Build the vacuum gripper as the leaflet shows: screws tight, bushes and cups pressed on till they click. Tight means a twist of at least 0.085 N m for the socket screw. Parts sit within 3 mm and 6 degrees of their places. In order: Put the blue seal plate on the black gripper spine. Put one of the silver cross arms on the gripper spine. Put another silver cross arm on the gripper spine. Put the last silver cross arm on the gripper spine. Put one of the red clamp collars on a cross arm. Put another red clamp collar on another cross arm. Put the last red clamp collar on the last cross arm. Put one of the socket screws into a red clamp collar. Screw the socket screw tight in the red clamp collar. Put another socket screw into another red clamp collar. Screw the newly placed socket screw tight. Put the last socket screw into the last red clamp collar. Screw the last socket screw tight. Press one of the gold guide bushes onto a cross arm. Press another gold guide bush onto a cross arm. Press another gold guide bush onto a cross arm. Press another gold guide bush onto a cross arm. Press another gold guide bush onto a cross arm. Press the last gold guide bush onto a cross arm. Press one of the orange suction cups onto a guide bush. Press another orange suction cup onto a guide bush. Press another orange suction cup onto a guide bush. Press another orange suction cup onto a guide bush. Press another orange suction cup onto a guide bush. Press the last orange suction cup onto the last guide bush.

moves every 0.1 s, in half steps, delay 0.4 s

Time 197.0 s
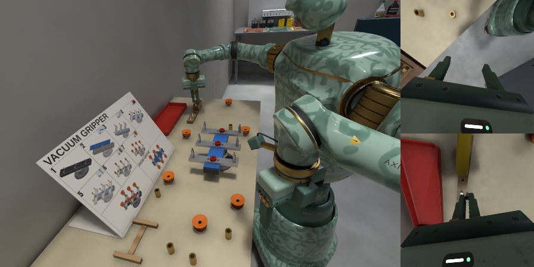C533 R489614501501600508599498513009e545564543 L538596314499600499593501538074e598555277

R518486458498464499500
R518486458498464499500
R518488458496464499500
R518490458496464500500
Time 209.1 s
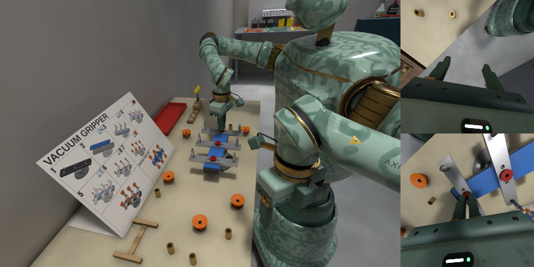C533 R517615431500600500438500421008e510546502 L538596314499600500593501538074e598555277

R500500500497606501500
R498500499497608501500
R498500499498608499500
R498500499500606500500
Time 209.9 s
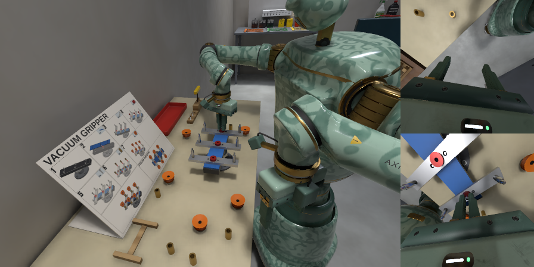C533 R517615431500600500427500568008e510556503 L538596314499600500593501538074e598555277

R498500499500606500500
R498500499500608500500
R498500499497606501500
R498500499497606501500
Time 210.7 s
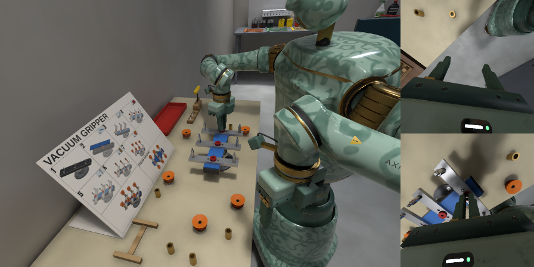C533 R517615431500600500574500567008e510569503 L538596314499600500593501538074e598555277

R500500500498600499500
R500500500500560500500
R500500500500520500500
hold
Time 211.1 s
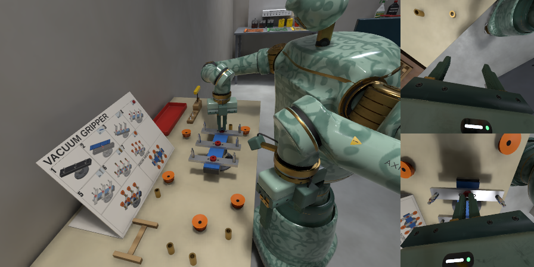C533 R517615431499600500600501491008e511577501 L538596314499600500593501538074e598555277

hold
R499500502500498500511
hold
R502500501500498500500
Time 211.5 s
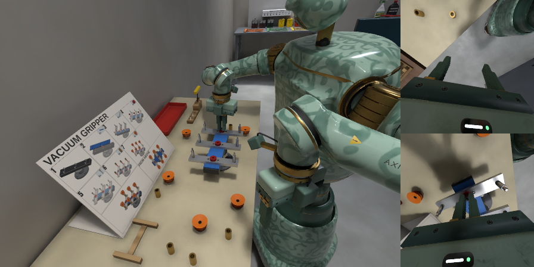C533 R517615431500600500589500455008e511581500 L538596314499600500593501538074e598555277

R503498499500484500500
R500498500500466500500
R500498500500436500500
R502498501500408500500
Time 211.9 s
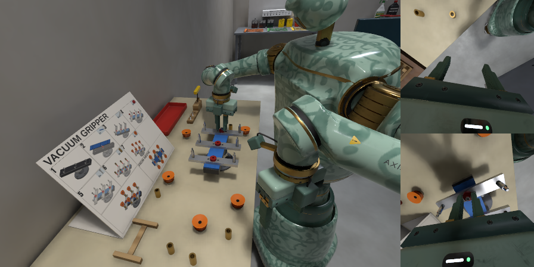C533 R517615431500600500589500455019e511581500 L538596314499600500593501538074e598555277

R502498501500398500500
R500498500502396501500
R500500500502396501500
R500500500500396500500
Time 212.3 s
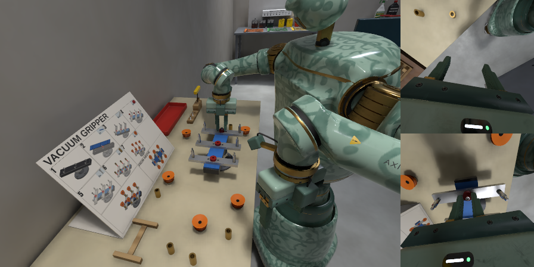C533 R517615431500600500600500491019e511578501 L538596314499600500593501538074e598555277

R502498501500396500500
R502498501500396500500
R500498500502396501500
R500498500502396501500
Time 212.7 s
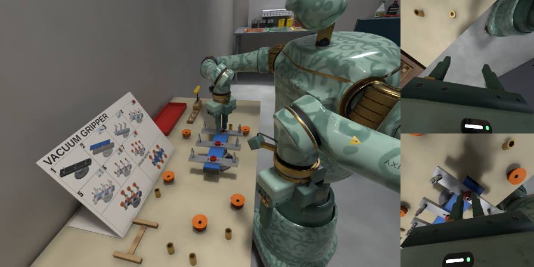C533 R517615431499600500575501566019e510571502 L538596314499600500593501538074e598555277

R502498501500396500500
R502500501500396500500
R499500502502396501500
R500498500503396499500
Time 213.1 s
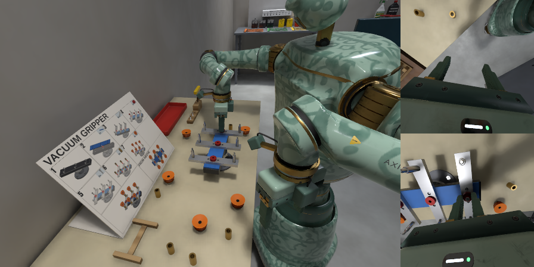C533 R517615431499600500504500600019e510564503 L538596314499600500593501538074e598555277

R502498501501396498500
R502498501500396500500
R500498500500396500500
R500498500500394500500
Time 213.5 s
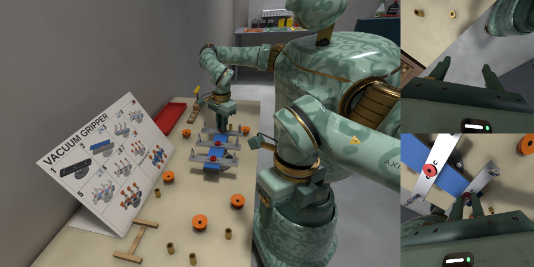C533 R517615431499600500431499572019e510558503 L538596314499600500593501538074e598555277

R500500500500394500500
R502500501502396501500
R502498501502396501500
R500498500500396500500
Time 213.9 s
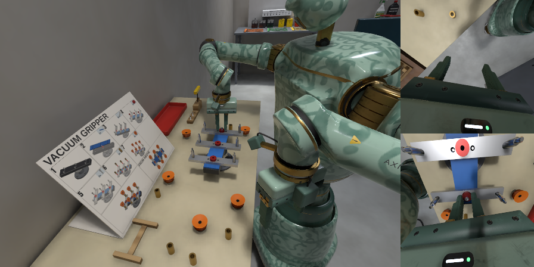C533 R517615431500600500400500500019e510552503 L538596314499600500593501538074e598555277

R500500500501396498500
R500498500500396500500
R502498501500396500500
R502498501502396501500
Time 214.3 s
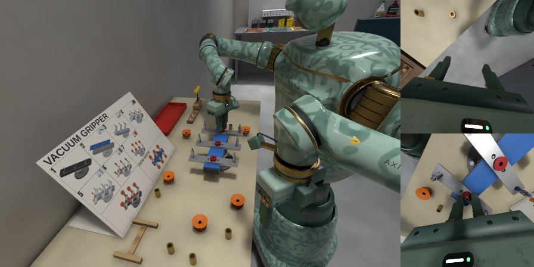C533 R517615431499600500432499427019e510547502 L538596314499600500593501538074e598555277

R500500500502396501500
R500500500502396501500
R502498501502394501500
R502498501500402500500
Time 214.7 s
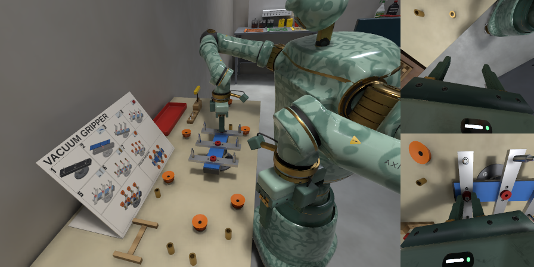C533 R517615431500600499505499400019e511543502 L538596314499600500593501538074e598555277

R500498500500442500500
R499500502500480500500
hold
hold
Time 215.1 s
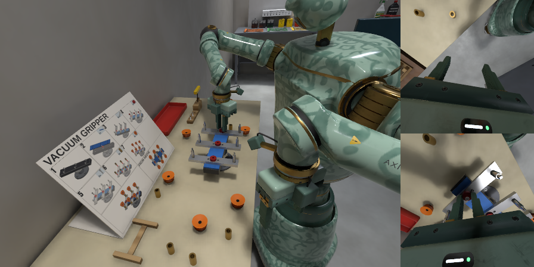C533 R517615431499600500575500434019e512538500 L538596314499600500593501538074e598555277

R500498500500502500481
hold
hold
hold
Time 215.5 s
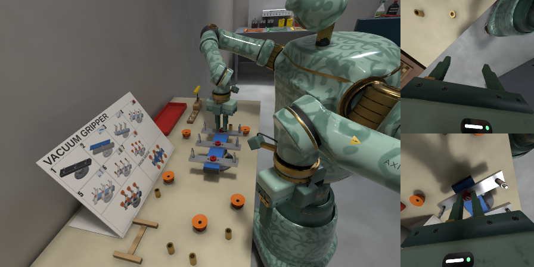C533 R517615431500600499586500449019e512537500 L538596314499600500593501538074e598555277

R500500500502508501500
R500500500500546500500
R500500500500586500500
R500500500500602500500
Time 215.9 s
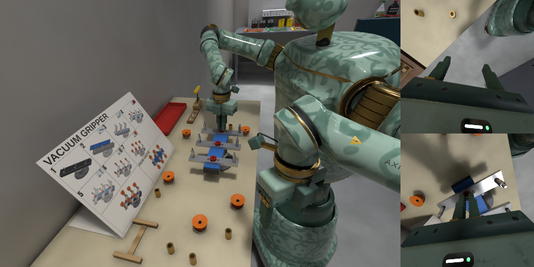C533 R517615431500600499586500448008e512538500 L538596314499600500593501538074e598555277

R500500500498606499500
R500500500497608501500
R500500500499608502500
R500500500498606499500
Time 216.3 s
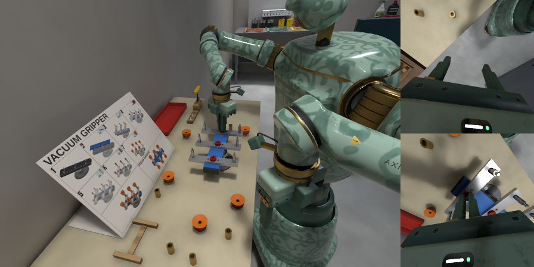C533 R517615431500600500555500416008e511539500 L538596314499600500593501538074e598555277

R500500500498606499500
R500500500497608501500
R500500500497608501500
R500500500497606501500
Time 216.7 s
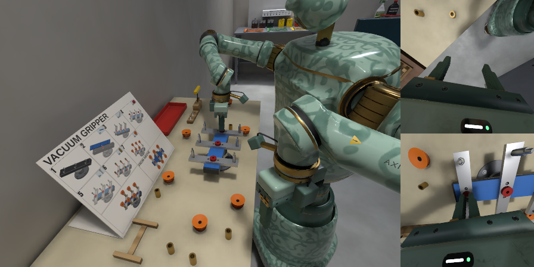C533 R517615431500600500475500403008e511543501 L538596314499600500593501538074e598555277

R500500500500606500500
R500500500500606500500
R500500500497608501500
R498500499497608501500
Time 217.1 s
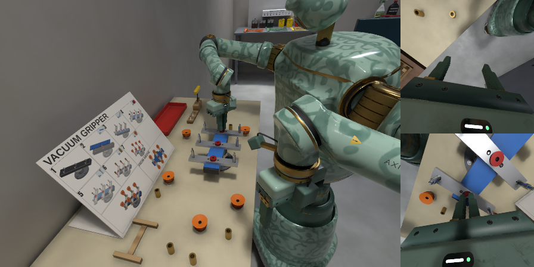C533 R517615431500600500412500453008e510548502 L538596314499600500593501538074e598555277

R498500499500606500500
R498500499500606500500
R498500499497608501500
R498500499497608501500
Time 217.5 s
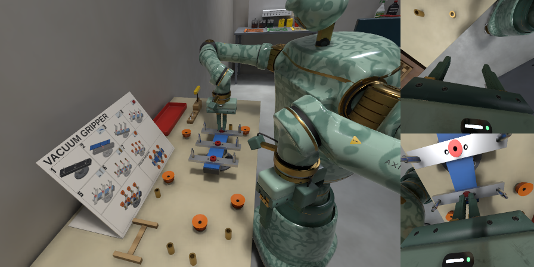C533 R517615431500600500406500533008e510553503 L538596314499600500593501538074e598555277

R498502499499606502500
R498502499500606500500
R498502499498606499500
R498502499497606501500
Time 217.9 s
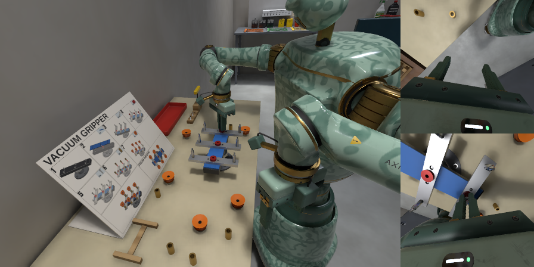C533 R517615431500600500461500592008e510559503 L538596314499600500593501538074e598555277

R497502501499608502500
R497502501499608502500
R497502501500606500500
R497502501498606499500
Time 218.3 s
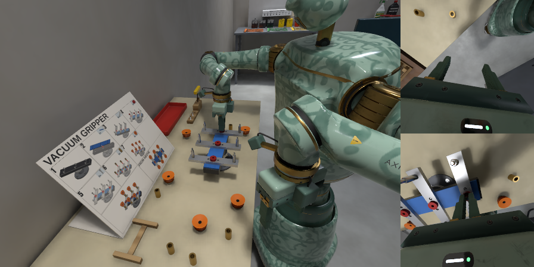C533 R517615431500600500540500592008e510565503 L538596314499600500593501538074e598555277

R499502502497608501500
R499502502499608502500
R500502500500600500500
R500502500500560500500
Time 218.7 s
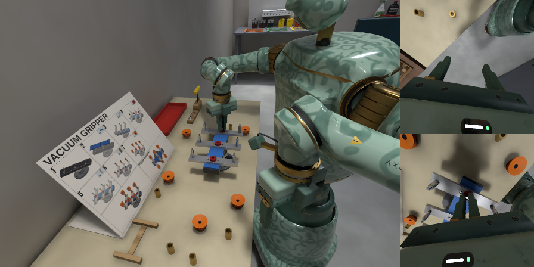C533 R517615431500600500595500532008e510572502 L538596314499600500593501538074e598555277

R500502500500520500500
hold
hold
R499502502500498500511
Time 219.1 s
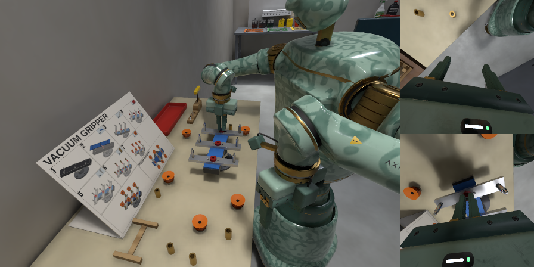C533 R517615431500600500591500458008e511579501 L538596314499600500593501538074e598555277

hold
hold
hold
R503500499500496500500
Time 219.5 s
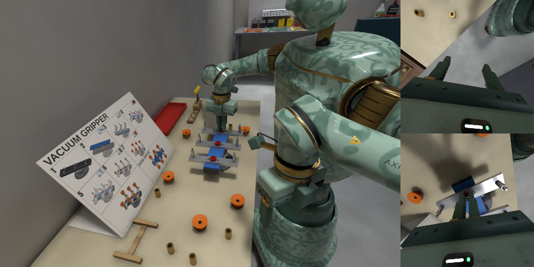C533 R517615431500600500589500454008e511580500 L538596314499600500593501538074e598555277

R502498501500484500500
R500498500500466500500e499496502
R500498500500434500500
R502498501500408500500
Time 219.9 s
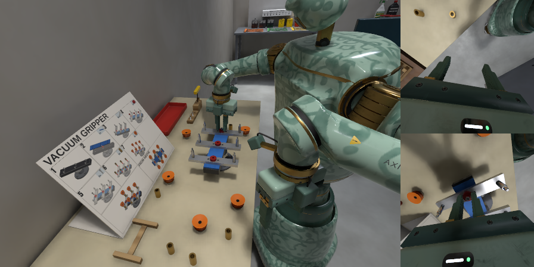C533 R517615431500600500589500455019e511580501 L538596314499600500593501538074e598555277

R502498501500398500500
R502498501502396501500
R500498500502396501500
R500500500500396500500
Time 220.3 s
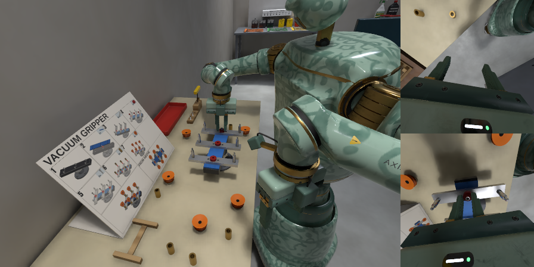C533 R517615431500600500600500492019e511578501 L538596314499600500593501538074e598555277

R500500500500396500500
R502498501500396500500
R502498501502396501500
R500498500502396501500
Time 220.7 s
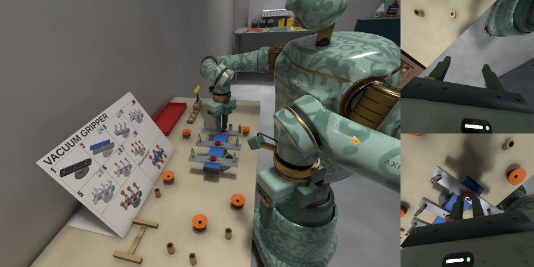C533 R517615431500600500575500566019e510570502 L538596314499600500593501538074e598555277

R500498500501396498500
R500498500500396500500
R500498500500396500500
R502500501500396500500
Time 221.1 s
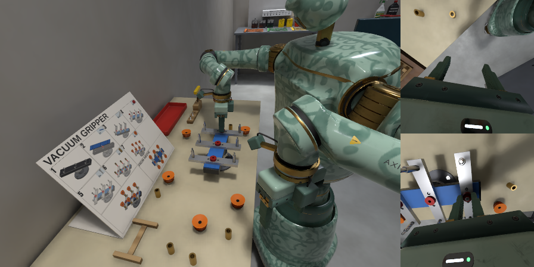C533 R517615431499600500504500600019e510564503 L538596314499600500593501538074e598555277

R502500501500396500500
R502498501502396501500
R500498500502396501500
R500498500500396500500
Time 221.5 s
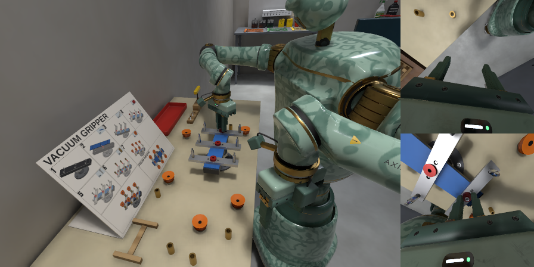C533 R517615431500600500431500572019e510557503 L538596314499600500593501538074e598555277

R500498500500396500500
R502500501500394500500
R502500501501394498500
R500498500502396501500
